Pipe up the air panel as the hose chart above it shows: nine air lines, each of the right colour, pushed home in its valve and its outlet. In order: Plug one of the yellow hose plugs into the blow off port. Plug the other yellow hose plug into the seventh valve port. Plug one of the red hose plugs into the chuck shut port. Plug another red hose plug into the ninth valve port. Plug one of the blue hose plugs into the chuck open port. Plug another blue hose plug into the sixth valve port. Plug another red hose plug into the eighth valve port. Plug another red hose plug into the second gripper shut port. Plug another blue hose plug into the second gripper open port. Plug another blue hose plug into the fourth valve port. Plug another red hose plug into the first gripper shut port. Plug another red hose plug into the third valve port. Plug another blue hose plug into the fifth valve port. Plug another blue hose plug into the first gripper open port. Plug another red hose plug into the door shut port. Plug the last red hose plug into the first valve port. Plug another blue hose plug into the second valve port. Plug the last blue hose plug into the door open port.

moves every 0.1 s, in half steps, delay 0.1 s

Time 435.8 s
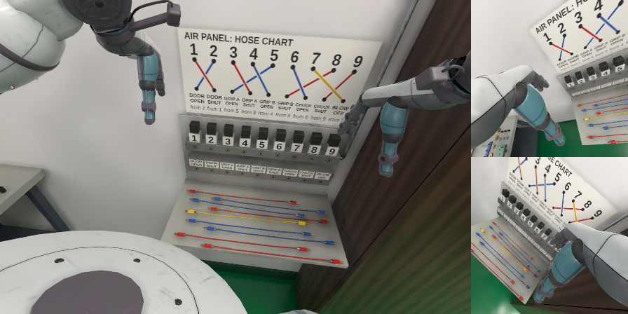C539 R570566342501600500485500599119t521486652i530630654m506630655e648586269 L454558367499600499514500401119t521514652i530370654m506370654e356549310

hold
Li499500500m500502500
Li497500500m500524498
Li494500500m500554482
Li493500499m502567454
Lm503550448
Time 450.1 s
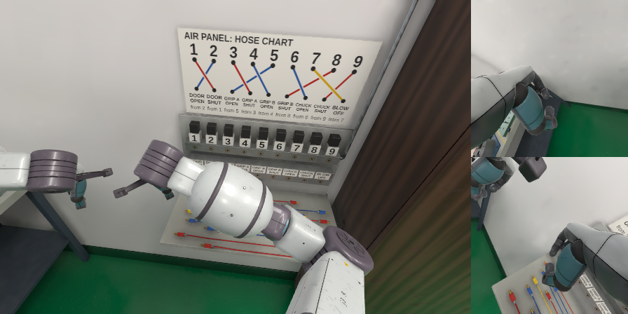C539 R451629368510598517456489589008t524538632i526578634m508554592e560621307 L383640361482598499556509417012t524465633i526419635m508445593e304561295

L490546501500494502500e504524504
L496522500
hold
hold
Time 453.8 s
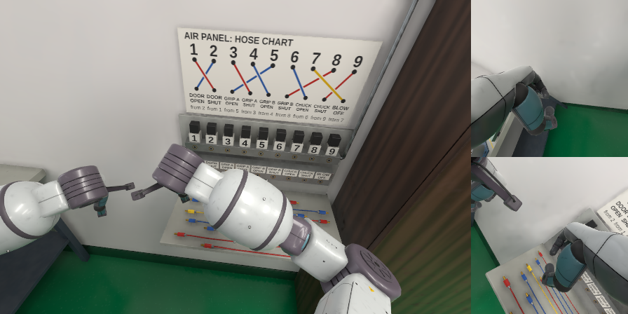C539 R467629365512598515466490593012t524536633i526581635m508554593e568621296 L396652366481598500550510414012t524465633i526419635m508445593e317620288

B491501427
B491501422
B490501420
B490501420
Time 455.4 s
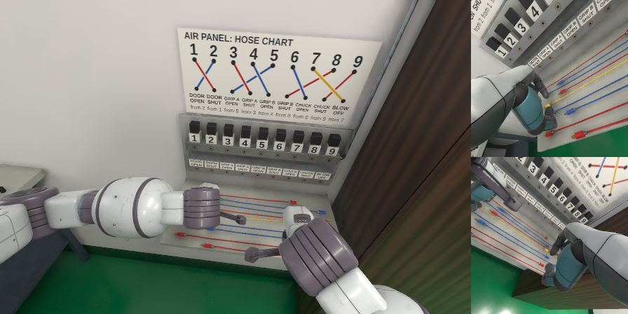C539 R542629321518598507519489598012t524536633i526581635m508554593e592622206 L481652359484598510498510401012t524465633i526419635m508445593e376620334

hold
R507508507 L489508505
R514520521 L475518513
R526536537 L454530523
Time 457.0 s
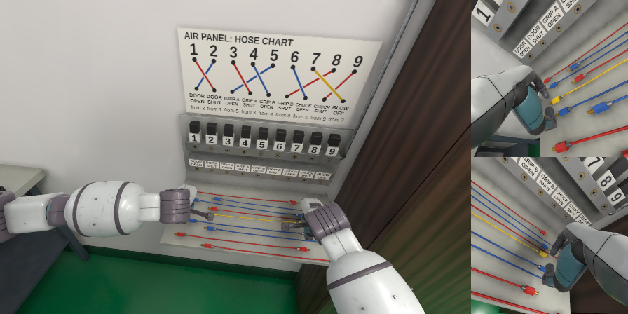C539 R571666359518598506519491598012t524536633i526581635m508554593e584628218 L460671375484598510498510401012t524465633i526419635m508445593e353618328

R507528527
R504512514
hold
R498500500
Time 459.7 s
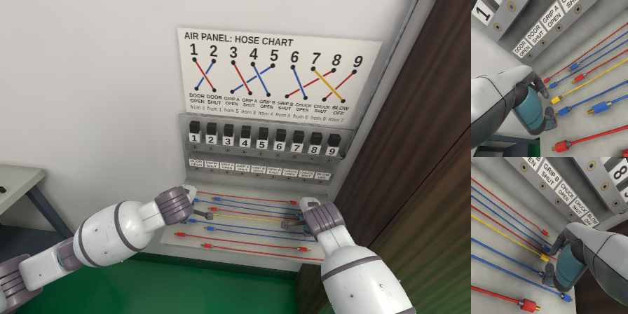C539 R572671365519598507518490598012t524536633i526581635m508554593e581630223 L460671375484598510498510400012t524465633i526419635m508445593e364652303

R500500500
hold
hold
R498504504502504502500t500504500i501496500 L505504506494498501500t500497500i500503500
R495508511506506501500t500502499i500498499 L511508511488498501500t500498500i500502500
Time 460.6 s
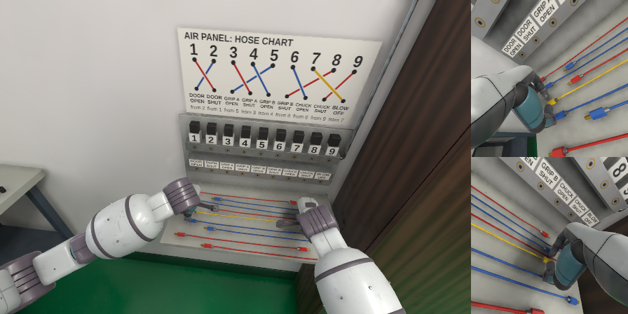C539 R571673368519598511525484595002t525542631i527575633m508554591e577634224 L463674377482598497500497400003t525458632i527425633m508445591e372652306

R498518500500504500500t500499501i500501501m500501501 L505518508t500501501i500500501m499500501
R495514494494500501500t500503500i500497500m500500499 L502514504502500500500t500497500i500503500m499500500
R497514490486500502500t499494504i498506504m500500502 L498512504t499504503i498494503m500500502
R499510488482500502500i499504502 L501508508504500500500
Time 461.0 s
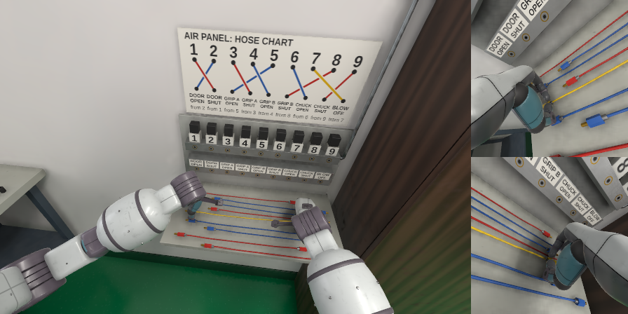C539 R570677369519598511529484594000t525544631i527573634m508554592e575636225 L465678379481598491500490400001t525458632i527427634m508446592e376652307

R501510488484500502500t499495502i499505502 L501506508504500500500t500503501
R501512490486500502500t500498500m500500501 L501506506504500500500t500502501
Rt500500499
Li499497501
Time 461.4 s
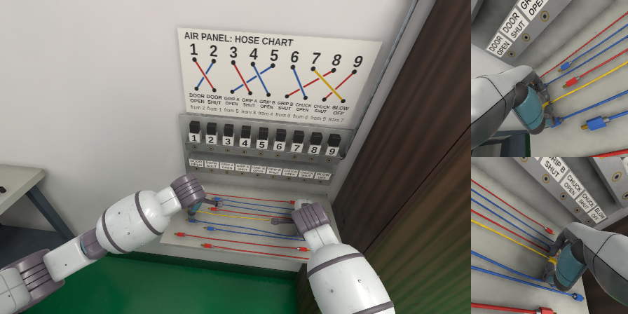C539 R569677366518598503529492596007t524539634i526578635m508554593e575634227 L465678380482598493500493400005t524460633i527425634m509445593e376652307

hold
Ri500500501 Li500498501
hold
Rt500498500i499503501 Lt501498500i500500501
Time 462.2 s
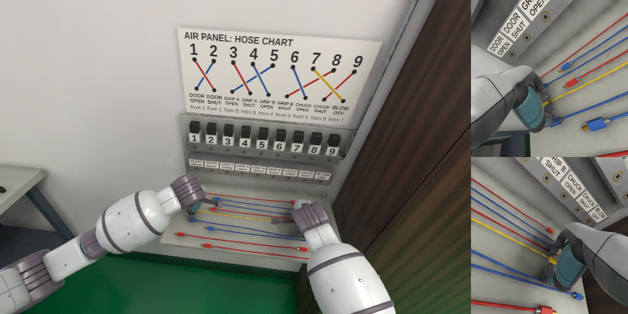C539 R569677366518598502528493596011t524537633i526581636m508554593e575634227 L465678380482598493500493400000t524457634i527426635m509445593e376653307

R498478498500498500500i500501500e510486497 Lt501498498i501502499m500500499
R494474497502496500500i500498499e511490493 Lm500500497
R487480487504492500500e510498483 Lt501496498i500503499m500501496
R484488484504490500500e512500477 L500504498m500500496
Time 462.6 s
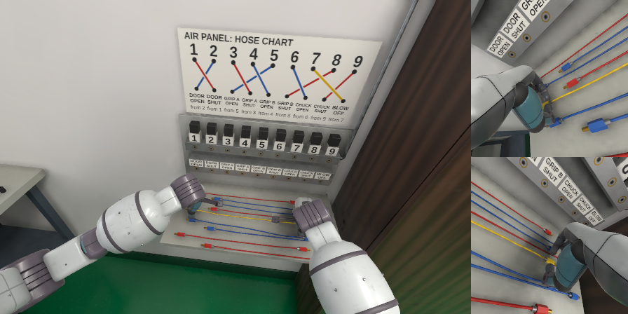C539 R568673365518598503527492596013t524536633i525583636m508554593e577632227 L465678381482598493500493400000t524456633i527428635m509445592e376652307

R484492486504490500500 L500498498m500500497
R487496491502492500500i500499500 L498492498
L496484500m500500498
L490480503t501496499i501504498m500500498
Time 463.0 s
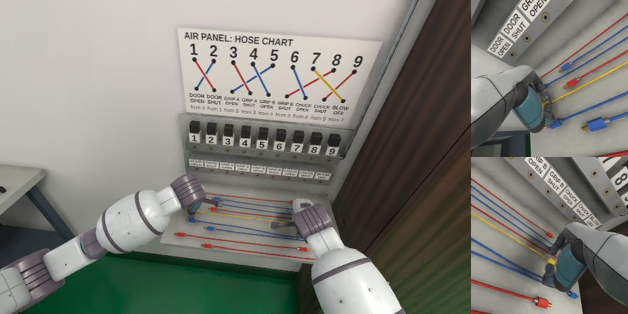C539 R565671363519598507521489597012t524535633i526582635m508554593e579632223 L465677380482598493500493400000t524456633i527428635m509446587e375652307

R500502498500500500500 L484484502m500500496
R500502498 L478490502t501497499m500500496
L474494503m500500496
L474498505m500499497
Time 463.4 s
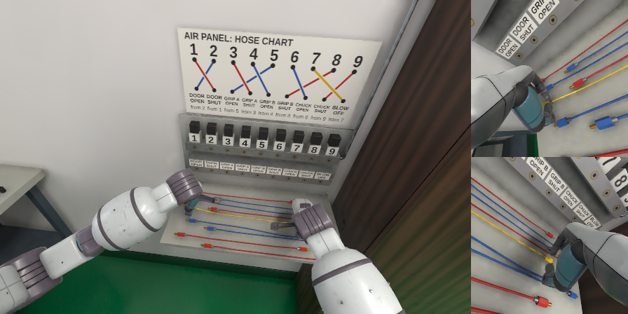C539 R565671363519598507520489597012t524536633i526581635m508554593e579632222 L462674381482598493500493400000t524455633i527428635m509445584e373651307

L480502502t500497499
L488502501
L494502501
hold
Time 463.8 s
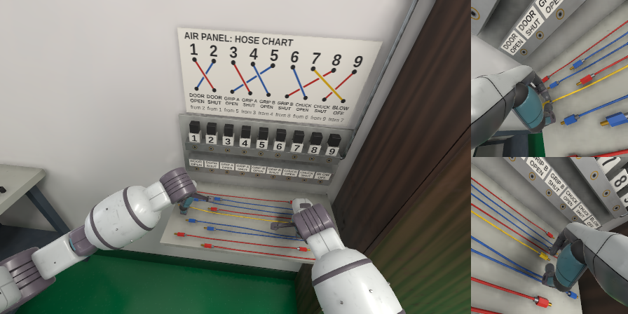C539 R565670363519598507520489597012t524536633i526581635m508554593e579632222 L458673382482598493500493400000t524456633i527428635m509444581e370651307

hold
hold
hold
R500502500 L498502500
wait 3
R497506506500506500500t500502501i500496500
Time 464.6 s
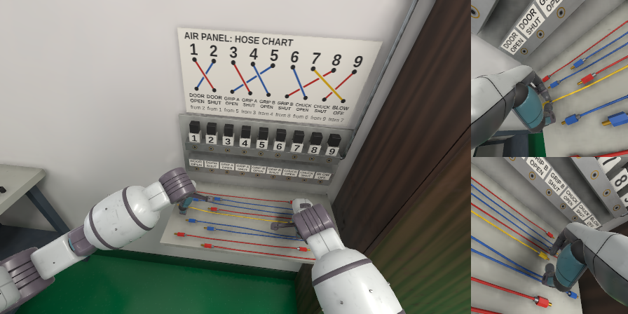C539 R565671363519598507520489597012t524536633i526581635m508554593e579632222 L458674382482598493500493400000t524456633i527428635m509444581e369651307

R492512517498510500500t500504501
R485520528498516500500t500504500
R481524532498518500500t500500499i500499499
R485528524498516500500t501502498i501496498m500500498
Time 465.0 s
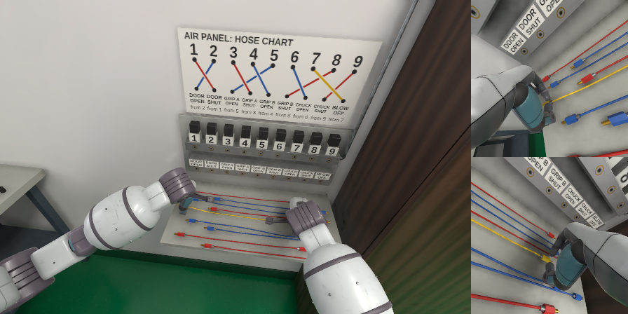C539 R563673366518598504528490595007t524539633i526578636m508554593e576634227 L458674382482598493500493400000t524456633i527428635m509444581e369651307

R493526513t500501500i500499500m500501500
R498522504t501500500i500498500m500500499
R500516500t500503499i500496499m500500498
R500510498t500500501i500501501m500500501
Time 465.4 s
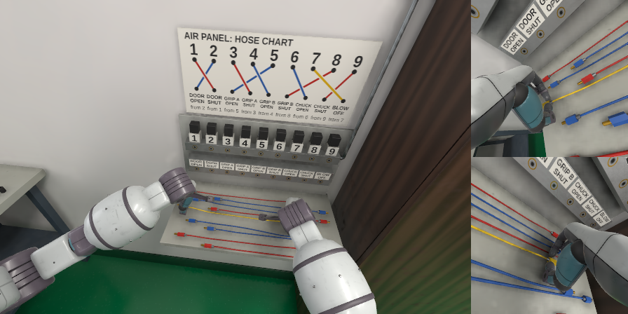C539 R562678369519598503533491594005t525540633i527575634m509555592e571636231 L458674382482598493500493400000t524456633i527428635m509444581e369651307

hold
R500510498498500500500i499503502m500500502
hold
Rt500500501i500500502
R500510500t499504500i500497501
Ri500496501
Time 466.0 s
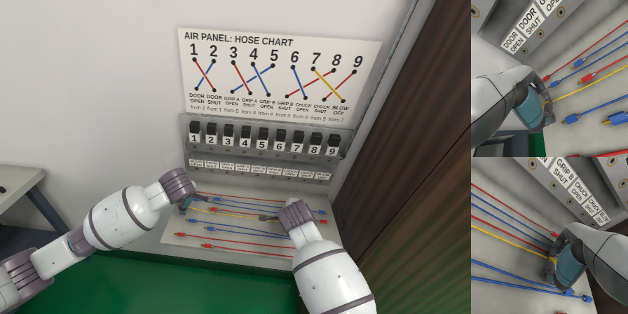C539 R562678369519598503533491594003t524541633i527575634m509555593e571636231 L457674381482598493500493400000t524456633i527428635m509444581e369651307

Rt500504500i501496500
R498510498t501500500i500499500
Rt501503499i501497499m500500498
Rm500499496
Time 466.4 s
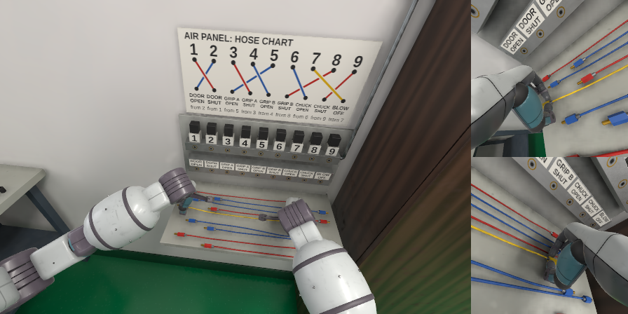C539 R562678369519598503534491594000t524544633i527574635m509555593e571636231 L458674382482598493500493400000t524456633i527428635m509444581e369651307

hold
Rm500500496
Ri500496499m500500497
R498508498t500504498i500495498m500500497
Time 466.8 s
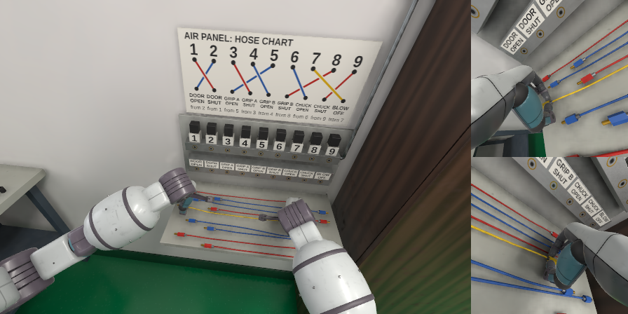C539 R562678369519598503534491594000t524544633i527574635m509554589e571636231 L458674382482598493500493400000t524456633i527428635m509444581e369651307

R498502498i501495498m500500497
R500494498t501505498i501494498m500500497
R500484500m500501497
R500474500t501505498i501494497m500501497
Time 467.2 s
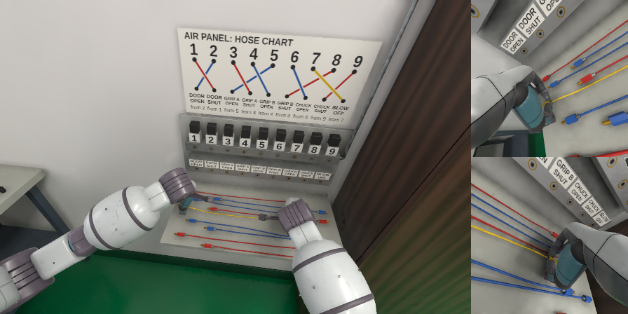C539 R562677369518598503533491594000t524545632i527573635m509554585e571636231 L458674382482598493500493400000t524456633i527428635m509444581e369651307

R500478500t501506498i501493497m500501497
Rt501507497m500501497
Ri502492497
hold
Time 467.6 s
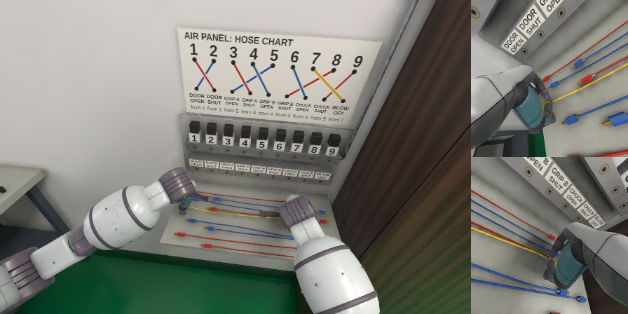C539 R562673369519598503533491594000t524545633i527573635m509555581e571635231 L458674382482598493500493400000t524456633i527428635m509444581e369651307

hold
R498514500t501508497i501492496m500500499e502500500
R498526500e500504498
R500528498e496506496
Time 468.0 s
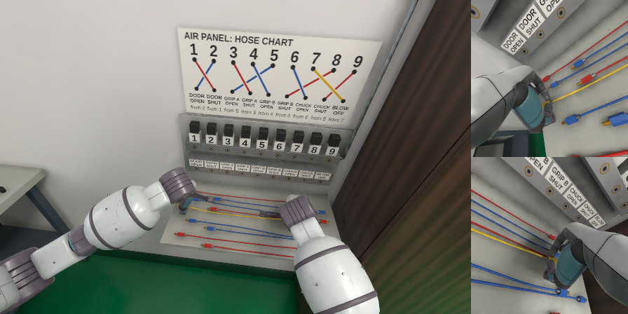C539 R562674369519598503533491594000t525545633i528572636m509556580e572635231 L458674382482598493500493400000t524456633i527428635m509444581e369651307

R500520500e496506496
hold
hold
hold
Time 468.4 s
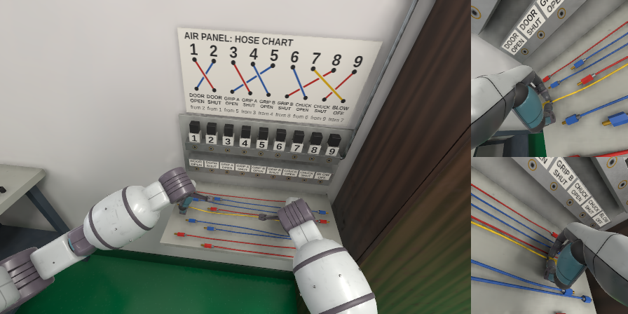C539 R562677369519598503533491594000t524546632i527572636m509556579e571635231 L458674381482598493500493400000t524456633i527428635m509444581e369651307

hold
R500502502500500500500
hold
hold
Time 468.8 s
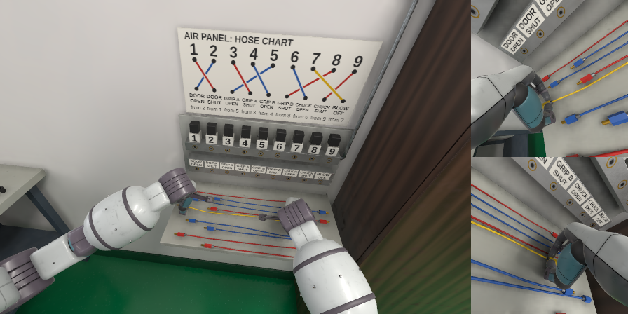C539 R562677369518598503533491594000t524546632i527572636m509556579e571636231 L458674381482598493500493400000t524456633i527428635m509444581e369651307

hold
R500500500
hold
hold
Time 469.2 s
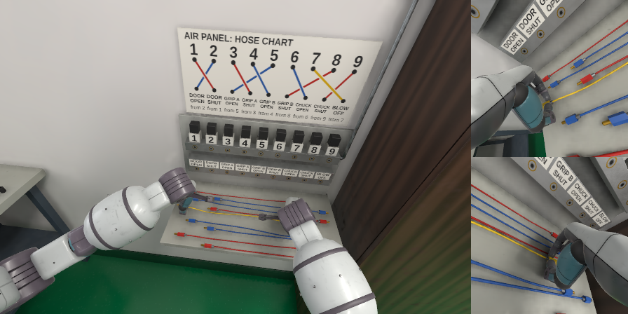C539 R562677369518598503533491594000t524546633i527572636m509556579e571636231 L458674382482598493500493400000t524456633i527428635m509444581e369651307

hold
R500506500
R500510500t501503498i501496497m500499503
Rt500495500i499504499m500498509
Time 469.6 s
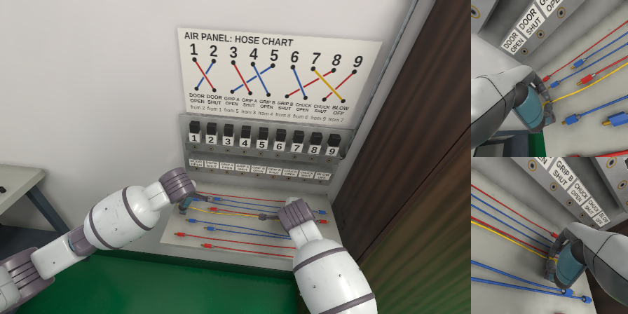C539 R562677369518598503533491594000t524546633i527572636m509556579e571636231 L458674382482598493500493400000t524456633i527428635m509444581e369651307

R500506498t500490502i498508500m500500510 L500502500
R501498494500498500500t500489502i498509500m500500508
R505488489500496498500t500492501i499508501m500500506
R510478481502492498500
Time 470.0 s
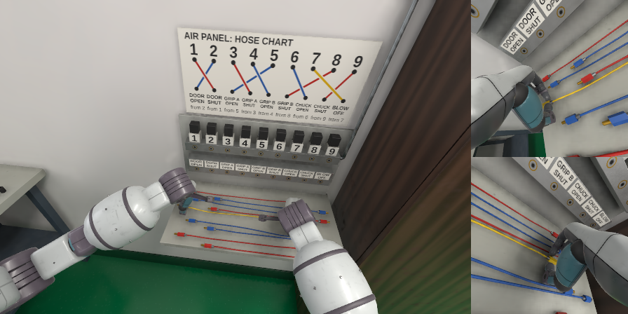C539 R562677368519598503532491594011t524536634i526580635m509555590e571636230 L458674382482598493500493400000t524456633i527428635m509444581e369651307

R513470474502490500500t500500499i500501500
R513474474500490500500t500501500i500499500
R510482481500494500500
R503492492
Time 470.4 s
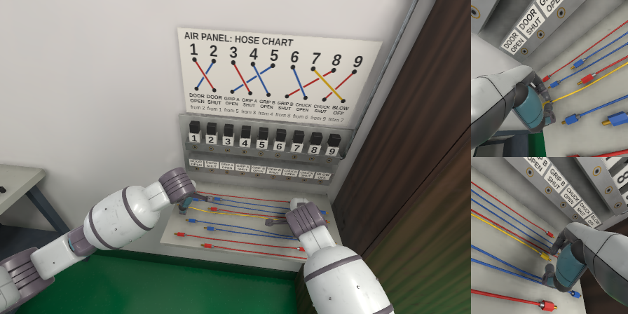C539 R564672364520598505526489596013t524535633i526582635m509554593e576634225 L458673382482598493500493400000t524456633i527428635m509444581e369651307

hold
hold
R500502500500498500500
hold
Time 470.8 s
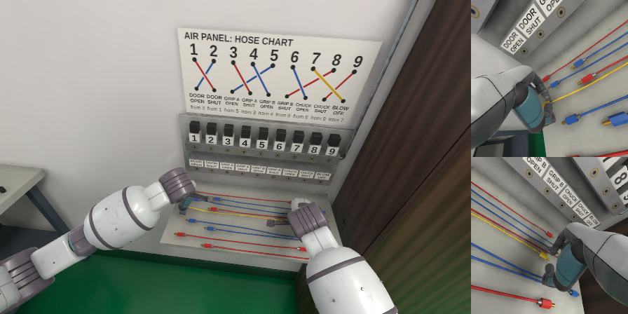C539 R564671363519598506526489596012t524536634i526582635m509554593e577633224 L458674382482598493500493400000t524456633i527428635m509444581e369651307

hold
hold
hold
R495504509500506500500t500502500i500497500
R490510517500514502500t500504500i500495500
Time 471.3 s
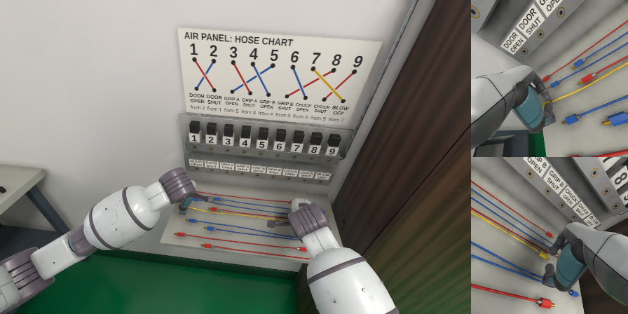C539 R565671363519598506525489596012t524536634i526582635m509554593e577633224 L458674382482598493500493400000t524456633i527428635m509444581e369651307

R483518528502520502500
R481522532502524500500i500497500
R485526526502518500500t500500499i500499499
R492526515502510498500t500498500i500499500
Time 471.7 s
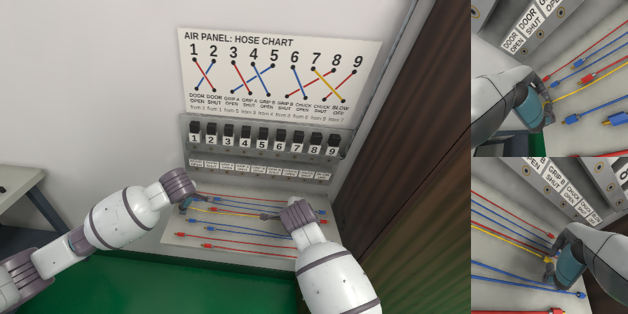C539 R562674368519598504537489592006t524539634i526577635m509554593e571637230 L458674382482598493500493400000t524456633i527428635m509444581e369651307

R498522504t500501500
R500514500500502500500t500502499i500497499m500500499
R502510498t501506498i501494498m500500496
Rt501501500i500501500m500501500
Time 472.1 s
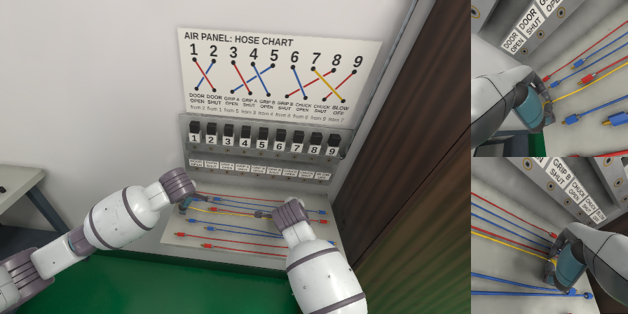C539 R561678370519598504542488590005t524539633i526576635m509554593e568638232 L458673382482598494500493400000t524456633i527428635m509444581e369651307

R500508500t500499501m500500502
Rt500498502i499504502m500500503
Rt500497502i499504503
Rt500499502i499501502
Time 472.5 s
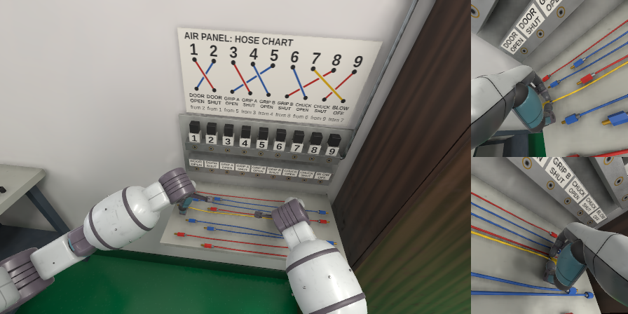C539 R561678370519598504542488590002t524542632i527575634m509554593e568639232 L458674381482598493500493400000t524456633i527428635m509444581e369651307

Rt500503501i500497501
R502508500t500504501
Ri500496501
Rt501500500i500499500
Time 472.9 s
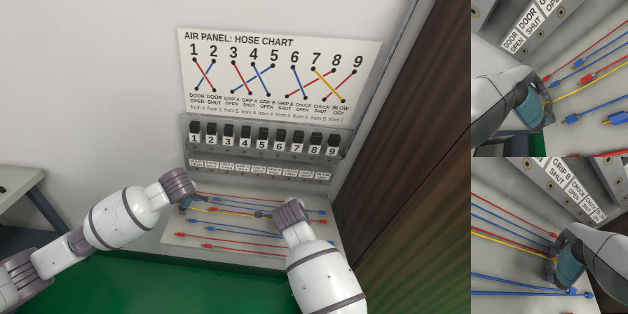C539 R561678370519598504542488590000t524544633i527574635m509554593e568638232 L457674381482598493500493400000t524456633i527428635m509444581e369651307

Rt501503498i501496498m500500497
Rt501507497i501493497m500499496
Rt501508497i501492497
Rm500500496
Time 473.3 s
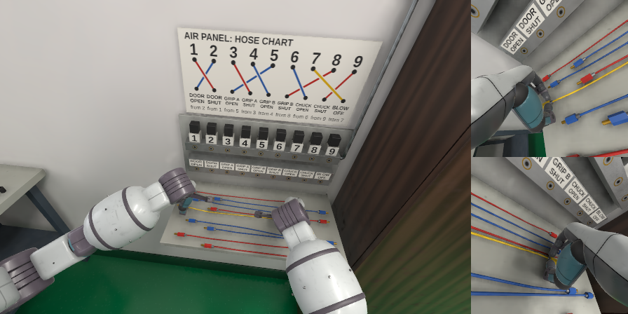C539 R561678370519598504542488590000t524544633i527574634m509554591e568639232 L457674381482598493500493400000t524456633i527428635m509444581e369651307

Rm500500496
Rm500500496
Rm500500496
R502506498e506496499
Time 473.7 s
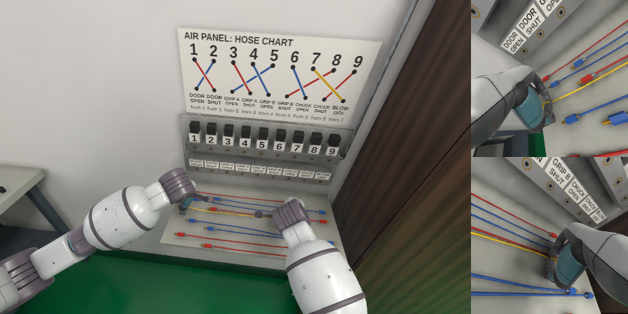C539 R561678370519598504542488590000t524546632i527574635m509554586e568639232 L457674382482598493500493400000t524456633i527428635m509444581e369651307

R502502498m500500496
R502494498
R502482498t501506497m500501497
R502474500
